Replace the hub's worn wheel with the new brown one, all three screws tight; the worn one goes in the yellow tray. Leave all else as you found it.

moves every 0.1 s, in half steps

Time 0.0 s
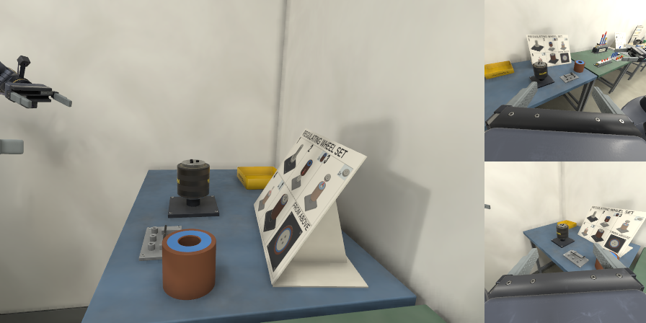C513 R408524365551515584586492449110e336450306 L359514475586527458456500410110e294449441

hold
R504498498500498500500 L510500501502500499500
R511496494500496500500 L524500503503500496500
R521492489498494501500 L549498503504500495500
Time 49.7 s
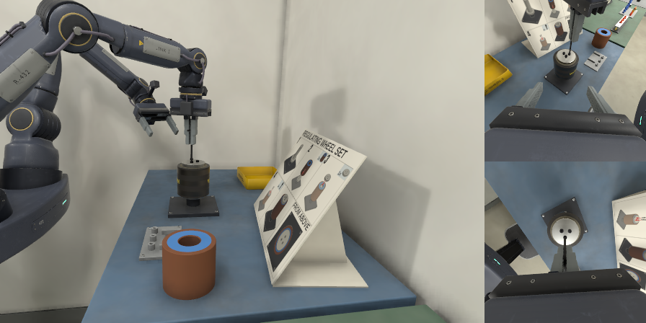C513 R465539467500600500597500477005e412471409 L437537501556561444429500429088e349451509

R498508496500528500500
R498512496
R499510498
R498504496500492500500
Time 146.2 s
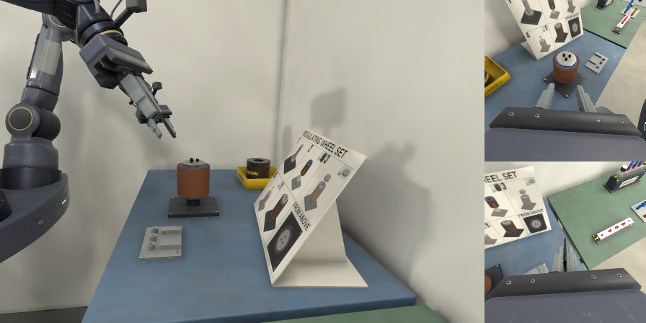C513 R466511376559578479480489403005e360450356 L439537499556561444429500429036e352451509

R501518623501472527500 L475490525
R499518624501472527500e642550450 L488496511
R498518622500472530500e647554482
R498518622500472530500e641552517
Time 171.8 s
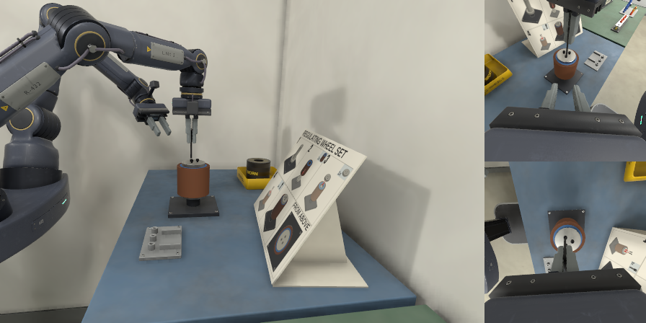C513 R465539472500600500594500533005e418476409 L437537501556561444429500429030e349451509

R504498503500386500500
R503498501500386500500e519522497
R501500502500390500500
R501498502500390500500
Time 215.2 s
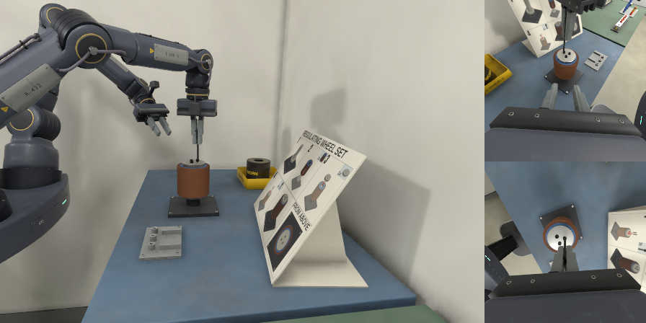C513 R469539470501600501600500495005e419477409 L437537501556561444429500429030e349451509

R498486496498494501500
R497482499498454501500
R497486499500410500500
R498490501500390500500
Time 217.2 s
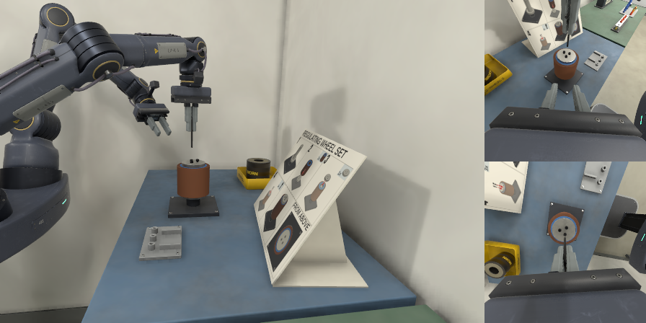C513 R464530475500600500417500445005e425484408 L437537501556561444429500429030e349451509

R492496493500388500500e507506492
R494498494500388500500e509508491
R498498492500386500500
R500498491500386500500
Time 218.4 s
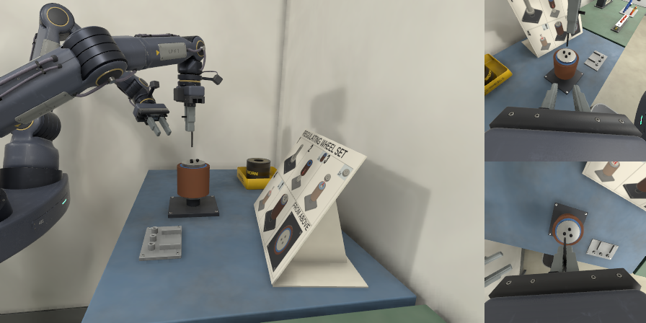C513 R463530473500600499552499415005e428486404 L437537501556561444429500429030e349451509

R503506496502496499500
R508516493502490499500
R515526490501484502500
R519532489500482500500
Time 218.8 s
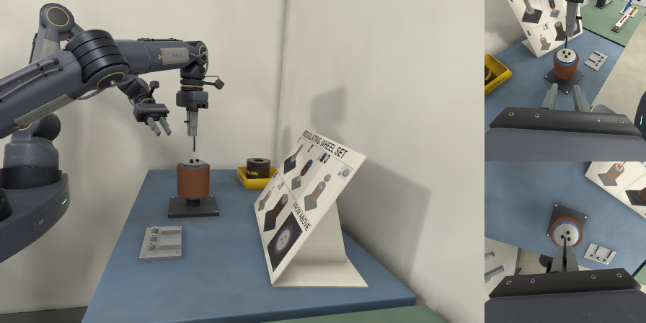C513 R466534471500600500560500420005e429487403 L437537501556561444429500429030e349451509

R516528491500484500500
R510518493500490500500e511518496
R504514495500494500500
R501512497500502500500
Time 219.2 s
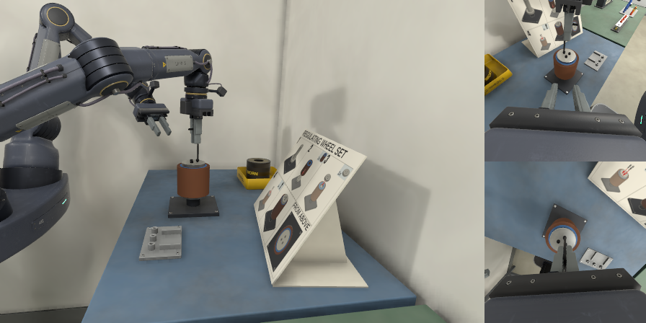C513 R468539471500600500565500424005e431491402 L437537501556561444429500429030e349451509

R497506499500522500500
R497502499502548499500
R496500502501580497500
R497500504499604498500
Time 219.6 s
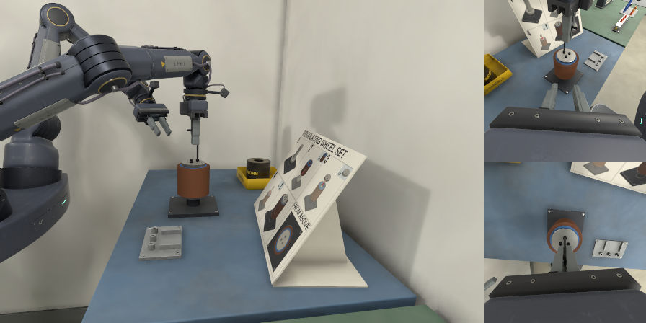C513 R468540471500600500535500406005e431490402 L437537501556561444429500429030e349451509

R500498504500616500500
R500498504500616500500e493498513
R502500504499616498500
R504504503499618498500
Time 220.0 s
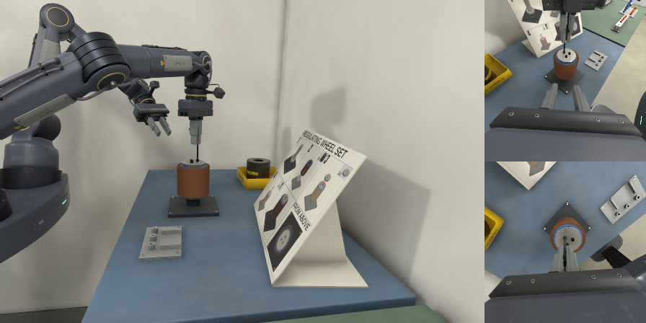C513 R468540473500600500441500419005e429488405 L437537501556561444429500429030e349451509

R504504500499614498500
R504502500499614498500
R505502497500616500500e496500509
R505502497500618500500
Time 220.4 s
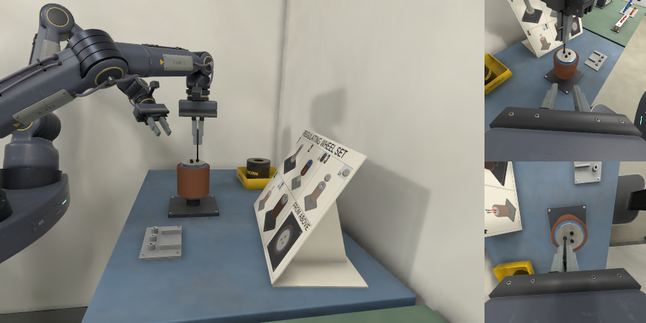C513 R469540474500600501400500494005e427487407 L437537501556561444429500429030e348451509

R506502494498618501500
R503502494498614501500
R502502492499614498500
R502502492497616499500e496498502
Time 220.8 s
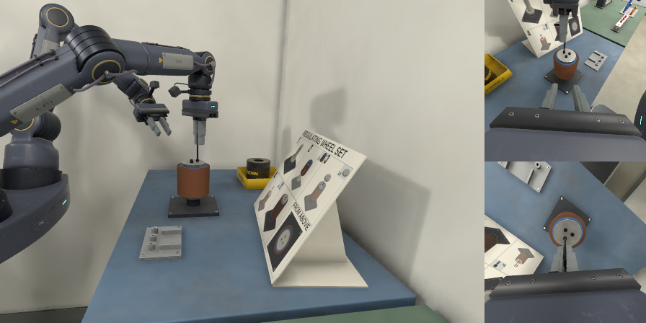C513 R471540473501600500432500573005e425485409 L437537501556561444429500429030e348451509

R501502490498616501500
R499502489500614500500
R497502490500616500500
R497502490498616501500
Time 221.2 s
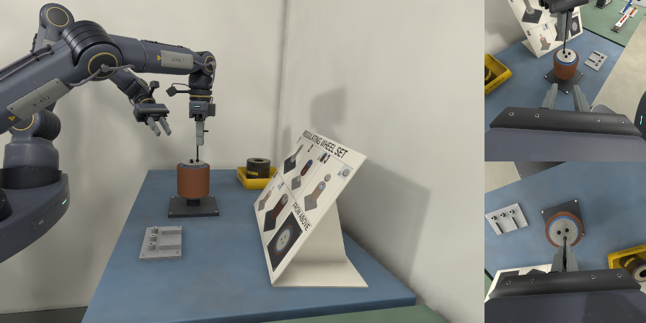C513 R471540472500600500513500599005e424483409 L437537501556561444429500429030e349451509

R495502491498614501500
R493502492500616500500
R493502492500616500500e492490498
R492502493500616500500e493490499
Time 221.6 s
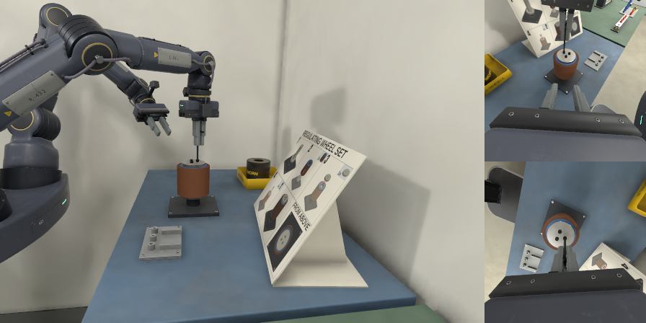C513 R470540470500600500584500554005e421480409 L437537501556561444429500429030e349451509

R491502496500614500500e489488504
R491502496500608500500e488488507
R494502497500570500500
hold
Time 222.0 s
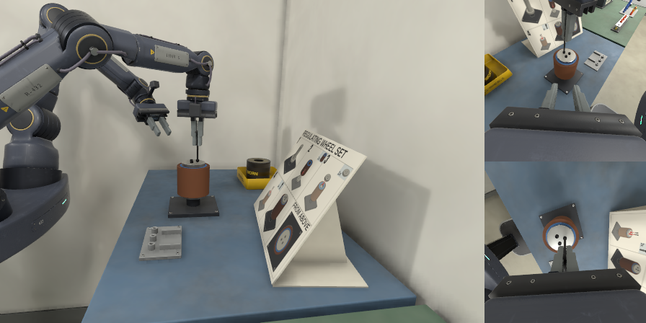C513 R469540470500600500600500494005e419477410 L437537501556561444429500429030e349451509

hold
hold
R499494498500494500500
R499486498500480500500
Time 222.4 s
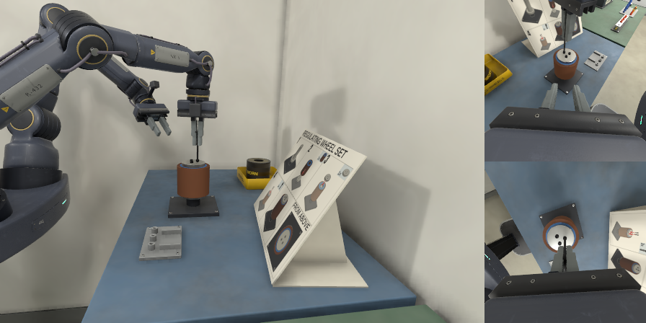C513 R469540470499600500600501497005e419478410 L437537501556561444429500429030e349451509

R502486499499444498500
R502492499501406497500
R503498501500388500500
R504498500500388500500
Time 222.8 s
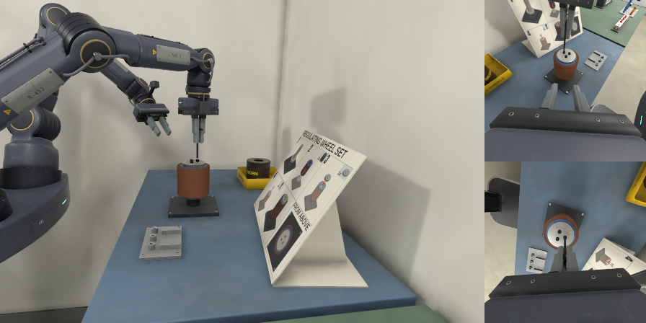C513 R470538470500600500585500553005e420479409 L437537501556561444429500429030e348451509

R504500503500388500500
R502498504500388500500e516522500
R500498504500386500500
R499498503500386500500
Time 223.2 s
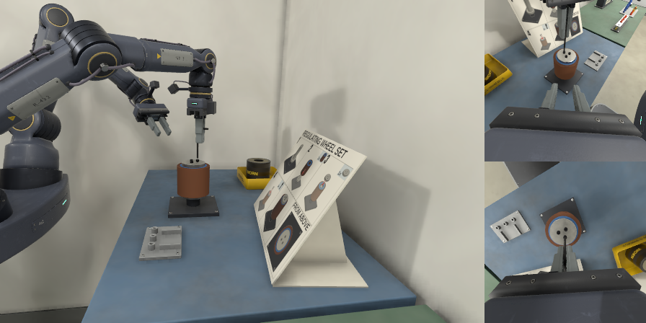C513 R471538472500600500516500599005e423483409 L437537501556561444429500429030e348451509

R496500505500388500500
R495500503500390500500
R495498503500388500500
R495498503500386500500
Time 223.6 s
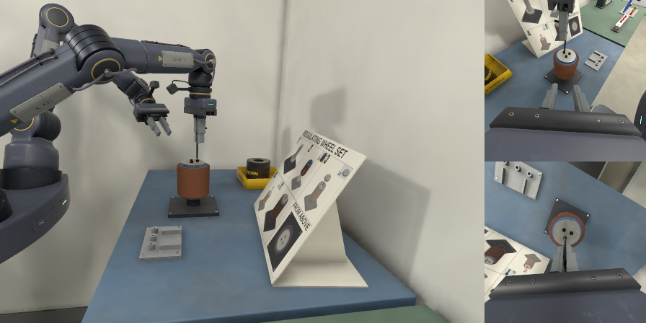C513 R470538473500600500428500569005e424485409 L437537501556561444429500429030e348451509

R494498501500388500500e510512497
R493498499500388500500
R492500498500388500500
R490498499500388500500
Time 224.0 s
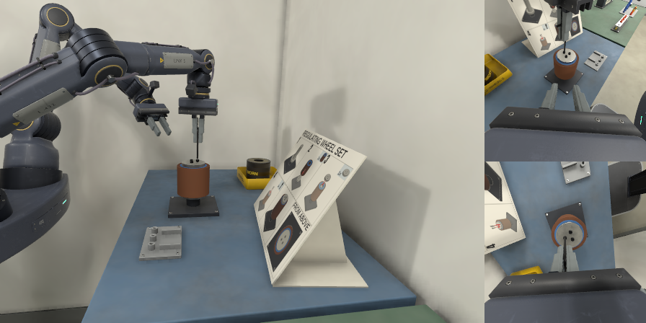C513 R469538473500600500400500491005e426486408 L437537501556561444429500429030e348451509

R491498496499390498500
R493498495500388500500e509510488
R494498494500388500500e511512487
R493500492500386500500e511510487
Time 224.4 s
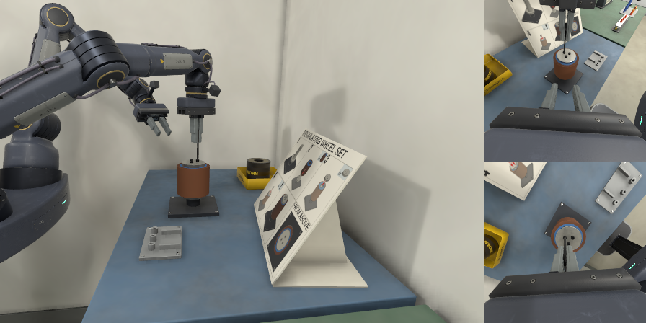C513 R468538473500600499441500420005e428488406 L437537501556561444429500429030e348451509

R495498491500388500500
R495498491500386500500
R498498492500388500500
R500498491500394500500
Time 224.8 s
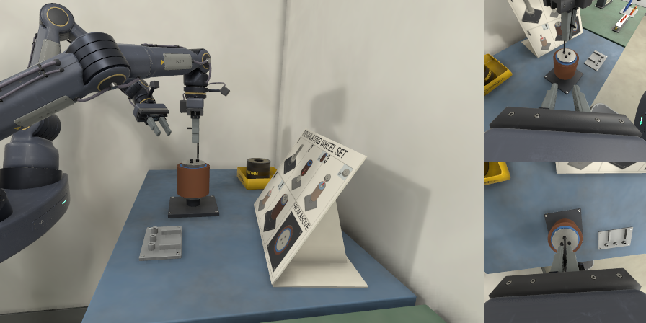C513 R468538472501600499512499401005e429489404 L437537501556561444429500429030e349451509

R499498494501418502500
R500500496501444502500
R500506496502472499500
R498512496e508510493
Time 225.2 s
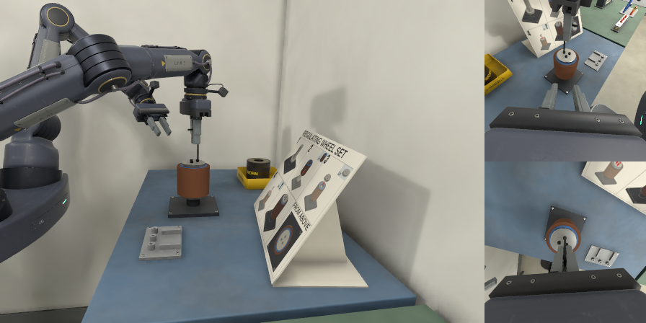C513 R468539471500600500554500416005e430490402 L437537501556561444429500429030e349451509

R496508497500508500500
R499506498500526500500
R498500501500562500500
R497500504500598500500
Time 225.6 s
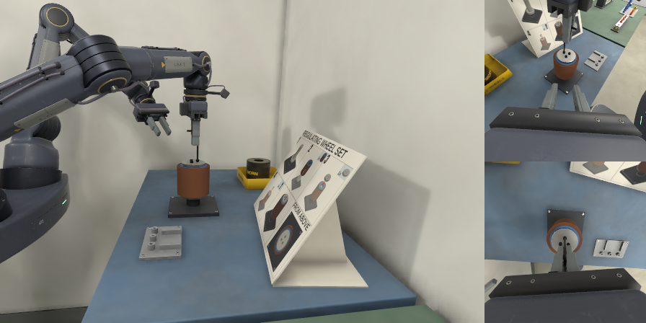C513 R468540471500600500523500403005e431490402 L437537501556561444429500429030e348451509

R498500505499614498500
R500500504499614498500e495498512
R502500504500614500500
R504500503500616500500
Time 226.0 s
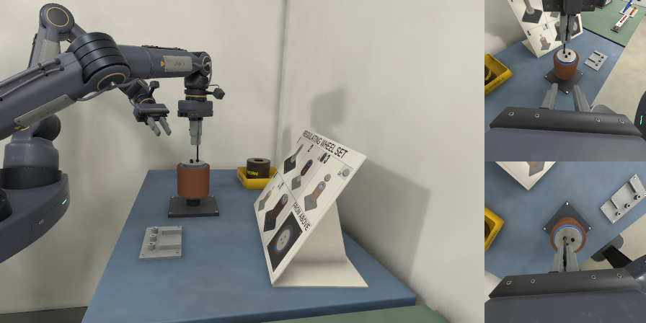C513 R468540473500600500441500420005e429488405 L437537501556561444429500429030e348451509

R504500500500614500500
R504500500499616498500
R505500497499616498500
R505500497498618501500
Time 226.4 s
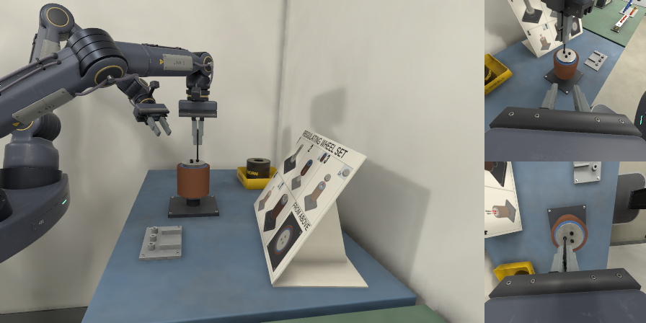C513 R469540474500600500401500483005e427486407 L437537501556561444429500429030e348451509

R504500495498616501500e497502511
R503500494497614499500
R502500492500614500500
R501500490500616500500
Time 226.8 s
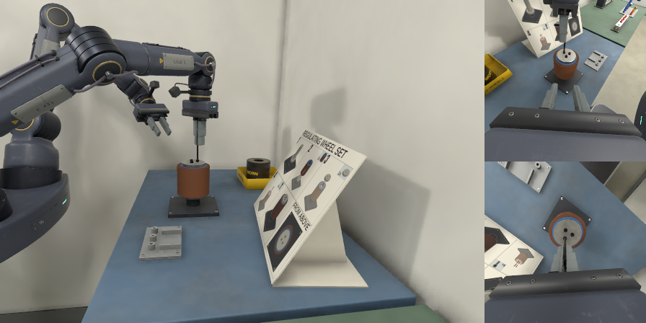C513 R471540473500600501431499573005e425485409 L437537501556561444429500429030e348451509

R501500490498618501500
R500502491498616501500
R497500490498618501500e496494500
R497500490500616500500e495492498
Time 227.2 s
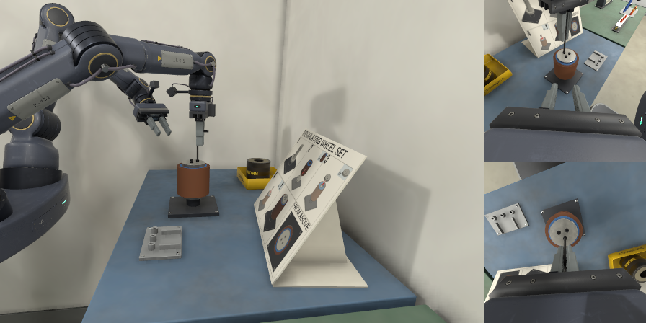C513 R471540472500600500513500599005e424483409 L437537501556561444429500429030e349451509

R494500489500614500500e491490500
R493500492500614500500e490490503
R492500493498614501500
R492500493500616500500
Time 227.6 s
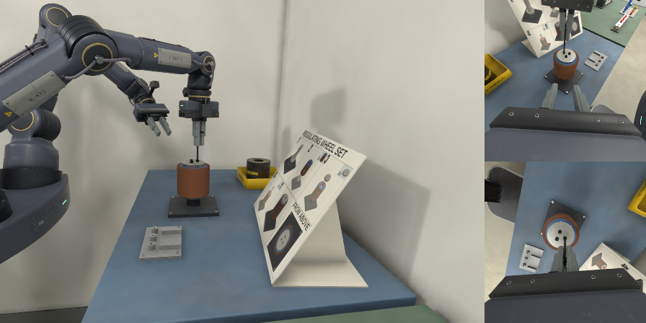C513 R470540470500600500584500554005e421480409 L437537501556561444429500429030e348451509

R491500496500616500500
R491500496500608500500
R494500497500566500500
R496500497500524500500
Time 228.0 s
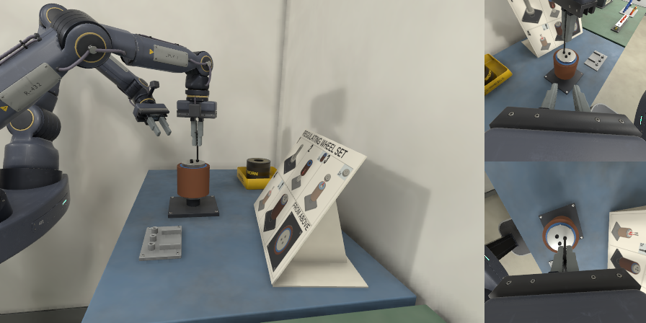C513 R469540470500600500600500496005e418477410 L437537501556561444429500429030e348451509

hold
hold
R499492498500494500500
R501486497500480500500
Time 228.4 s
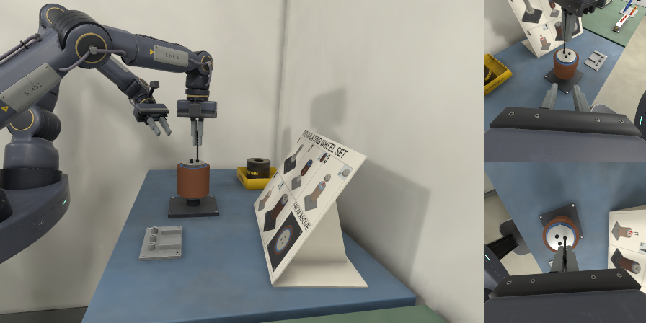C513 R469540470500600500600500495005e418477411 L437537501556561444429500429030e348451509

R501486497500444500500
R504494498500408500500
R504498500500392500500e521518493
R505498502501388502500
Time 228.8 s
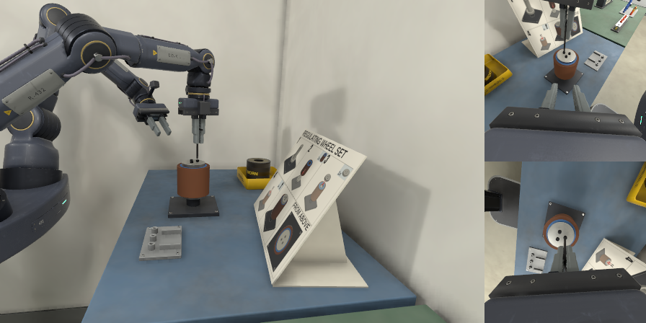C513 R470538471500600500579500562005e420479410 L437537501556561444429500429030e348451509

R504498500501390502500
R502500504500388500500
R500498504502388499500
R497498504500386500500
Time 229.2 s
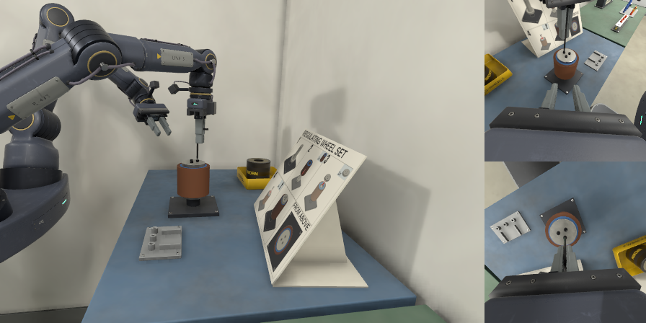C513 R471538472500600500506500600005e423482409 L437537501556561444429500429030e348451509

R497498504500388500500
R496498505500386500500
R495498503500386500500e510514497
R494500501500386500500
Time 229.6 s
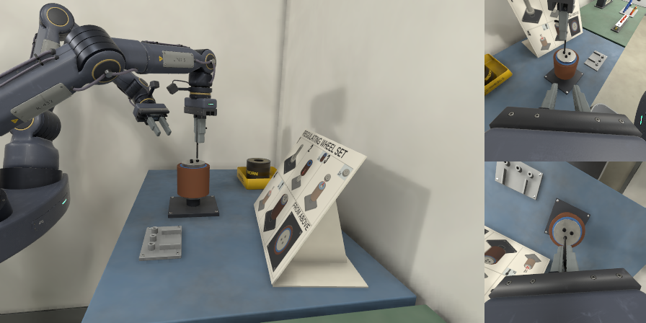C513 R471538473500600500436500577005e425485410 L437537501556561444429500429030e348451509

R494500501500388500500
R492498502500386500500
R491498500502388499500
R492498498502390499500
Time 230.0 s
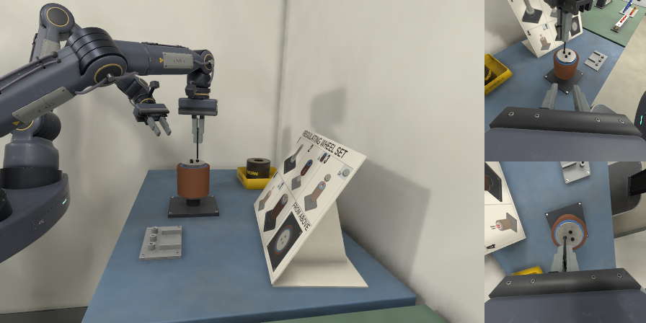C513 R469539474500600500400500491005e426486409 L437537501556561444429500429030e349451509

R493498495500388500500e510510490
R492498493500390500500e512514489
R492500493500388500500
R493498492500386500500
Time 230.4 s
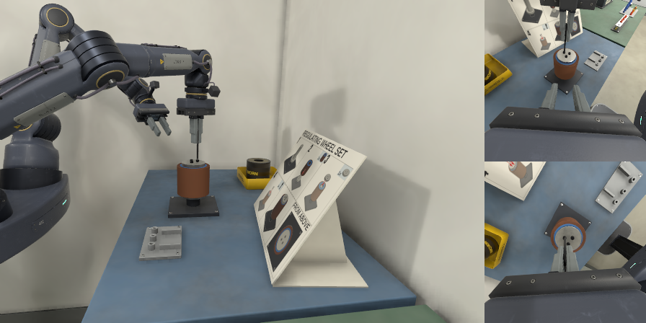C513 R468539473500600500441500419005e428488406 L437537501556561444429500429030e348451509

R496496493500386500500
R496498493500388500500
R497500490500388500500
R499500489500392500500e513512486
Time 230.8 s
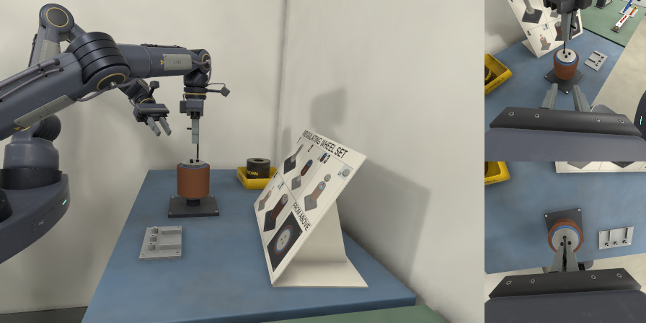C513 R468539471500600500522499402005e429488404 L437537501556561444429500429030e348451509

R501498493502416499500e511512492
R500500496500446500500
R498506496500472500500
R496512497
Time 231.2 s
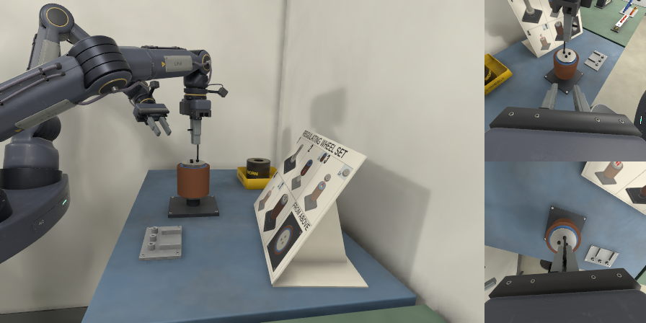C513 R468540471500600500555500416005e431490402 L437537501556561444429500429030e348451509

R498508496500508500500
R499502498500526500500
R498500501500564500500
R497500504500598500500
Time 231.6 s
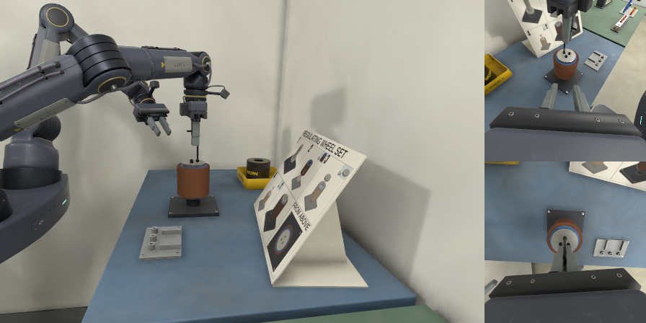C513 R468540471500600500533500405005e430490402 L437537501556561444429500429030e348451509

R497500504500610500500e495496512
R500500504499614498500
R502500504499616498500
R504500503500614500500
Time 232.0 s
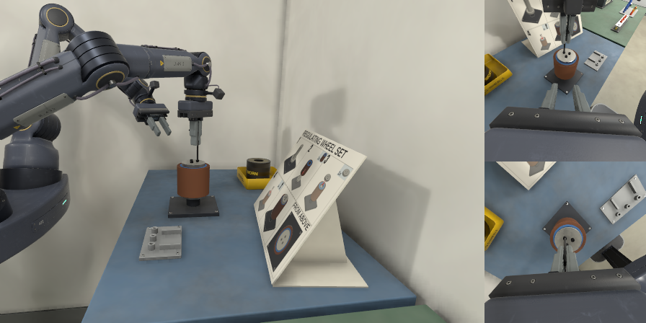C513 R468540473500600500440500420005e428488405 L437537501556561444429500429030e348451509

R504500500500616500500
R504500500499614498500e497498511
R505500497499614498500
R505500497500618500500
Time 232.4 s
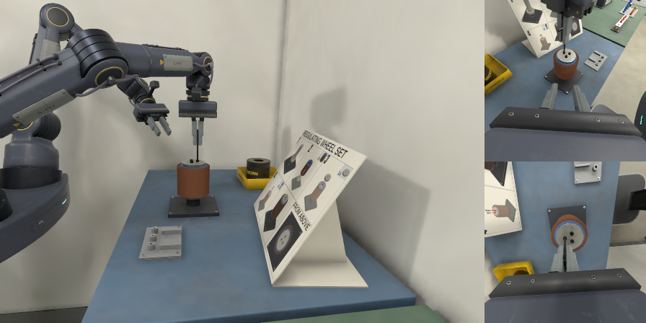C513 R469540474500600500402500482005e427487407 L437537501556561444429500429030e348451509

R506500494498618501500
R505500493498618501500
R502500492497616499500
R502500492497614499500
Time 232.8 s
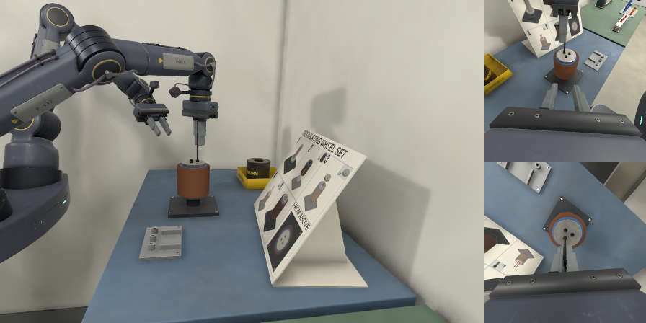C513 R471540473500600500432500573005e425485409 L437537501556561444429500429030e348451509

R501500490498616501500e496498502
R499500489500616500500e499496498
R499500489500616500500
R497500490498614501500
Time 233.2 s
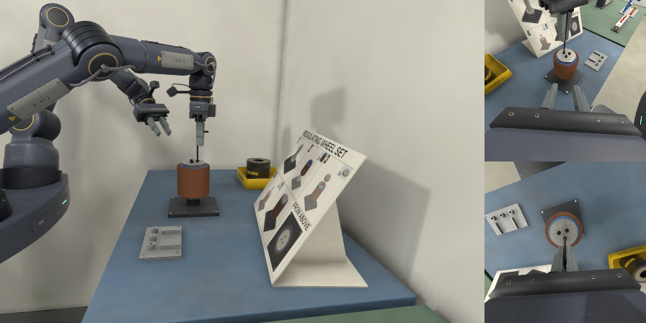C513 R471540472500600501513499599005e424483409 L437537501556561444429500429030e348451509

R495500491498614501500
R493500490500616500500
R493500492500616500500
R492500493500616500500
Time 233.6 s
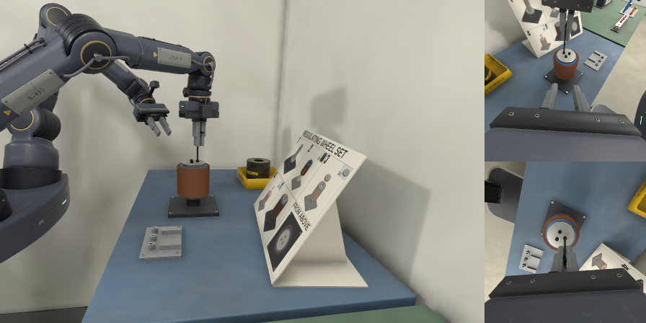C513 R470540470500600501584500554005e421479409 L437537501556561444429500429030e348451509

R491500496498616501500e489490506
R491500496500610500500e491492505
R494500497500568500500e493496504
R496500497500522500500
